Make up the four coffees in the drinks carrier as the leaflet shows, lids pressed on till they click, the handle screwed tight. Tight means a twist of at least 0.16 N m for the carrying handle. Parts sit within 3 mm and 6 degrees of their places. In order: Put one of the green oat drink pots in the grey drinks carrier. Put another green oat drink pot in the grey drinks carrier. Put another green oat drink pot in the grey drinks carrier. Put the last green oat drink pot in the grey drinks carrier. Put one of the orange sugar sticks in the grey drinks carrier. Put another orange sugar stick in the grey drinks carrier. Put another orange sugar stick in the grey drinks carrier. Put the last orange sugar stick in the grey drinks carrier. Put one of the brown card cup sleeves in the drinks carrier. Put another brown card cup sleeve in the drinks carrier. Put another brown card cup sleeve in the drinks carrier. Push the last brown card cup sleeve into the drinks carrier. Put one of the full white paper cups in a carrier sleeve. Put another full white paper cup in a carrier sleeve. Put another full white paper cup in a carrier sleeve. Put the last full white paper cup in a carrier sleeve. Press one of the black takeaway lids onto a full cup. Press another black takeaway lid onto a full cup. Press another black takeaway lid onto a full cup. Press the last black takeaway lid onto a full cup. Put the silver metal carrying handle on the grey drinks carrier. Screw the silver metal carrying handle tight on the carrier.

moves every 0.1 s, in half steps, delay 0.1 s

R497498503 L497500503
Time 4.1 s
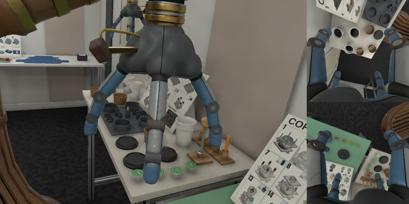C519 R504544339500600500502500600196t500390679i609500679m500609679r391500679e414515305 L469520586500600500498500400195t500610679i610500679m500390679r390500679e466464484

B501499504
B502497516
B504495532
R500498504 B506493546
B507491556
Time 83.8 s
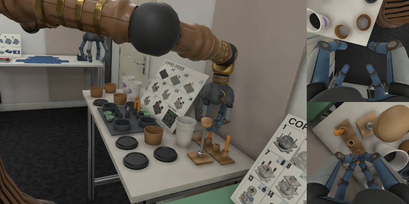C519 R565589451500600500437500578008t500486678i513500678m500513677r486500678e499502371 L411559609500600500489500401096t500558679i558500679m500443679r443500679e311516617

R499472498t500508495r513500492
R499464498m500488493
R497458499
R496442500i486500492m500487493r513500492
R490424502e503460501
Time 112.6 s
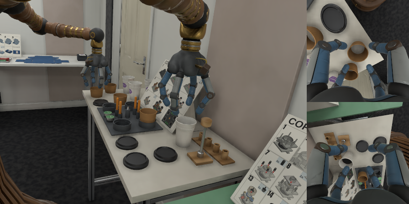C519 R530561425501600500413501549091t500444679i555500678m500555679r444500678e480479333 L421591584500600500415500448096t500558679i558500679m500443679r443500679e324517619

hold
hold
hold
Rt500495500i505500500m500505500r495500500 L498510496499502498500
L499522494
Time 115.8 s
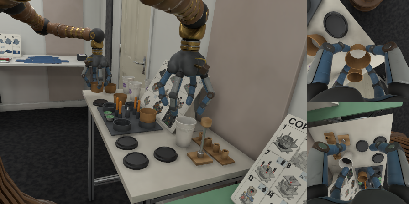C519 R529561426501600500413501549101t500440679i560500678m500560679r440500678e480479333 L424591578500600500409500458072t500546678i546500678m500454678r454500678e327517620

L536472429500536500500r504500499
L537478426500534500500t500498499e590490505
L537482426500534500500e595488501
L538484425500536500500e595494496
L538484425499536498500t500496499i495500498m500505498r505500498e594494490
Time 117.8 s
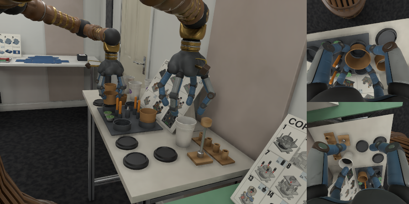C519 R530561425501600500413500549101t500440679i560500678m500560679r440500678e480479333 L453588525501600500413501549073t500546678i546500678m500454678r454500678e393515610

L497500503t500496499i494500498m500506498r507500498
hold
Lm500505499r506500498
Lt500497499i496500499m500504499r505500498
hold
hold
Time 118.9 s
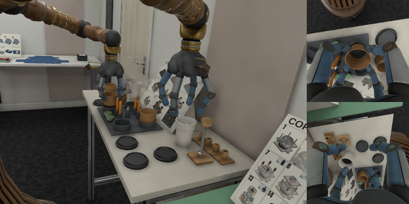C519 R530561425501600500413500549101t500440679i560500678m500560679r440500678e480479333 L453591526500600500413500548072t500546678i546500678m500454678r454500678e393516610

L498512501
L498508501
L498504501
L496502502
hold
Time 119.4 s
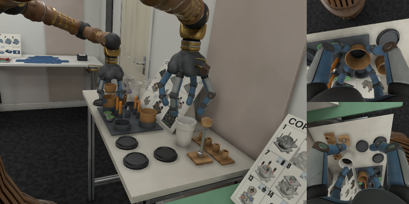C519 R530561426501600500413501549101t500440679i560500678m500560679r440500678e480479333 L453594526500600500412500548072t500546678i546500678m500454678r454500678e392517610

hold
L497500499t500498499i496500499m500504499r504500499
Lt500499500i499500500m500501500r501500500
L496502502t500501500i501500500m500499500r499500500
L496502502t500501500i501500500m500499500r499500500
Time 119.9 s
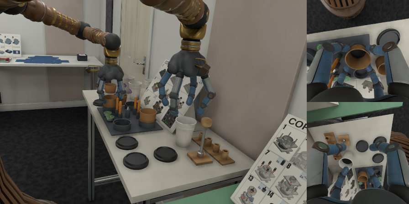C519 R530561425501600500413500549101t500440679i560500678m500560679r440500678e480479333 L453594525500600500413500548073t500547678i546500678m500454678r454500678e392518610

Lt500502500i502500500m500498500r498500500
Lt500503500i503500500m500498500r498500500
Lt500506500i506500500m500494500r494500500
Lt500506500i506500500m500493500r494500500
Li505500500r494500500
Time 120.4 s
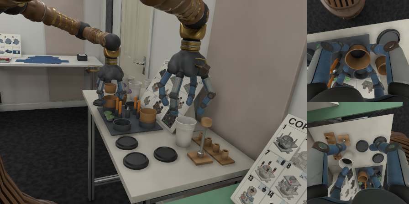C519 R530561426501600500413501549101t500440679i560500678m500560679r440500678e480479333 L453594526500600500413500548083t500552678i551500678m500449678r449500678e392518610

L498488501t500503500i504500500m500496500r496500500
L498462501t500503500i504500500m500496500r496500500
L495442513
L491438544e469458528
L486448570e446458536
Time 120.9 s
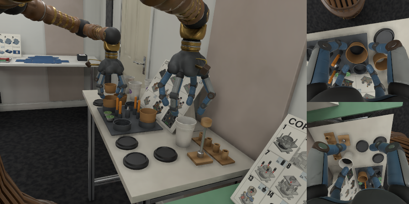C519 R530561425501600500413500549101t500440679i560500678m500560679r440500678e480479333 L453585528500600500413500548095t500557678i557500678m500443678r443500678e392514611

L482470590e428472535
L481486599e418482533
L481496599e418486528
L481500599e422490522
L481502599500498500500e423486520
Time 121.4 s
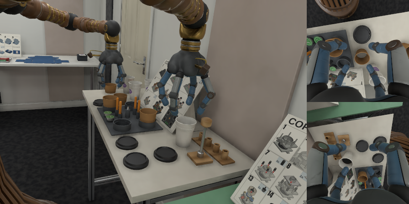C519 R529561426501600500413501549101t500440679i560500678m500560679r440500678e480479333 L448580553500600500413500549095t500557678i558500678m500442678r442500678e371507620

L481500599
L481500599
L480500597
L481502599e447488504
L483502598e455484503
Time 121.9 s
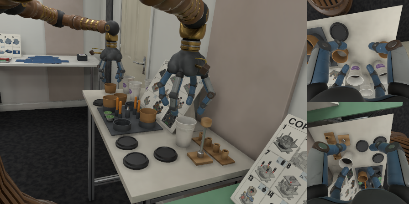C519 R529561426501600500413501549101t500440679i560500678m500560679r440500678e480479333 L443580581500600499412500548096t500557678i558500678m500442678r442500678e350504624

L482504596
L481512594
L482522592
L485534577e481510498
L490546546e497516497
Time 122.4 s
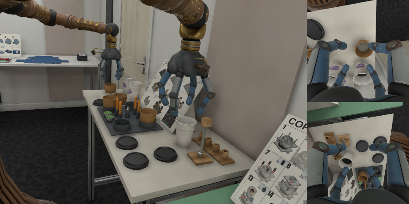C519 R529561426501600500413501549101t500440679i560500678m500560679r440500678e480479333 L438584607500600499412500548096t500557678i558500678m500442678r442500678e336503624

L495542518
L499522503
L499504498
L498498496
hold
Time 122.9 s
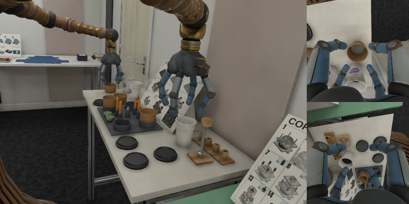C519 R530561426501600500413501549101t500440679i560500678m500560679r440500678e480479333 L438592612500600500412500548096t500557678i558500678m500442678r442500678e335506623

hold
hold
L498498496
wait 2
L498510495
L497522493
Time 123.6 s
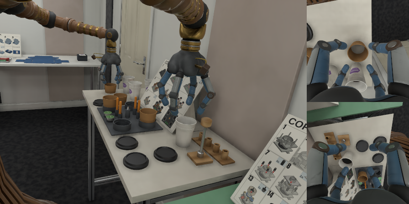C519 R530561426501600500413501549101t500440679i560500678m500560679r440500678e480479333 L438591611500600500412500548096t500557678i558500678m500442678r442500678e335506623

L496532495
L497534497
L497530499
L497522499
L499510498
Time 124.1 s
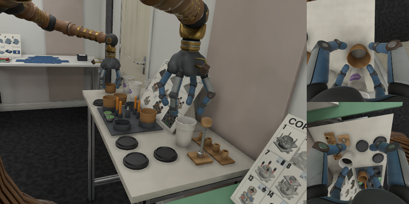C519 R530561426501600500413501549101t500440679i560500678m500560679r440500678e480479333 L437600610500600500412500548096t500557678i558500678m500442678r442500678e335511622

L499502498
hold
hold
Lt500498500i498500500m500502500r502500500
Lt500493501i492500501m500508501r507500501
Lt500497500i497500500m500503500r503500500
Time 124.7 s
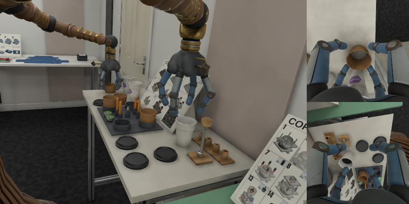C519 R529561426501600500413501549101t500440679i560500678m500560679r440500678e480479333 L437601610500600500412500548093t500556678i557500678m500443678r443500678e335512622

Lt500497499i494500499m500506499r505500499
Lt500498500i498500500m500502500r502500500
Lt500496500i496500500m500504500r504500500
Li496500501m500504501r503500501
Lt500496500m500504500r504500500
Li497500499m500503499
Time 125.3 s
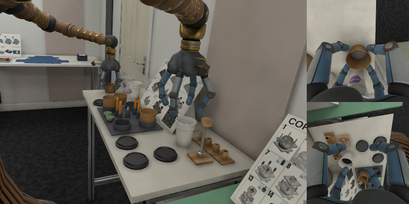C519 R529561426501600500413501549101t500440679i560500678m500560679r440500678e480479333 L437601610500600500412500548078t500549678i549500679m500451679r450500679e335512622

Lt500493498i491500497m500509497r509500497
L497496499t500499500i498500500m500502500r501500500
L497480499t500497499i495500499m500505499r505500499
L500462496t500495499i492500498m500508498r508500498e507476506
L503446479t500495499r507500498e512468508
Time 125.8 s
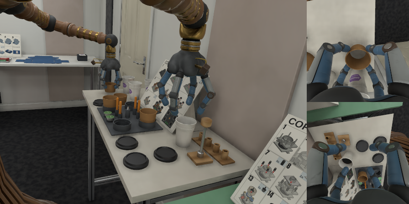C519 R530561426501600500413501549101t500440679i560500678m500560679r440500678e480479333 L437599610500600500412500548072t500546678i545500678m500454678r453500678e335512622

L508436459t500497499i494500499m500506499r505500499e519470507
L514442434t500498499i496500499m500504499r504500499e533480505
L519456412t500499499i497500499m500503499r503500499e546490503
L523470401t500499500i498500500m500502500r502500500e560496501
L524480399e564502500
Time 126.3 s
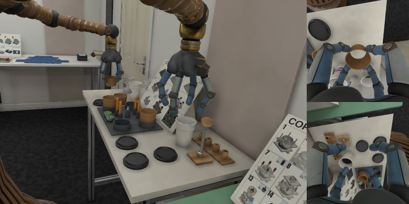C519 R529561426501600500413501549101t500440679i560500678m500560679r440500678e480479333 L442585594500600500412500548072t500546678i545500678m500454678r453500678e340505624

L529486399t500498500i496500499m500504499r503500499e573508495
L533488399i496500499m500504499e584506492
L542490404t500499499i498500499m500502499r502500499
L551490411m500501500r501500500
L560490415t500500499i499500500
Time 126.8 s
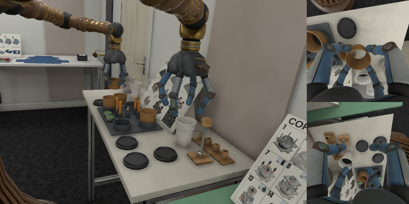C519 R530561426501600500413501549101t500440679i560500678m500560679r440500678e480479333 L452581567500600501412500548073t500547678i545500679m500454679r453500678e361505622

L567490421t500498500i497500499m500503499r502500500e607500469
L571492424t500496499i495500498m500506498r505500498
L572496426t500495499i493500498m500507498r507500498
L569508429t500496499i494500498m500506498r506500498
L564522438t500497500i495500499m500505499r505500499e580512454
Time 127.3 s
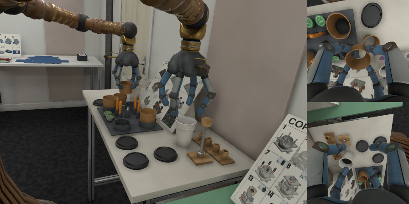C519 R530561426501600500413501549101t500440679i560500678m500560679r440500678e480479333 L472580545499600500412499548072t500546678i545500678m500455678r453500678e390507613

L543538459t500498500i496500499m500504499r504500499
L519544480
L503530497t500499499i497500499m500503499r502500499
Li499500500m500501500r501500500
Lt500499500
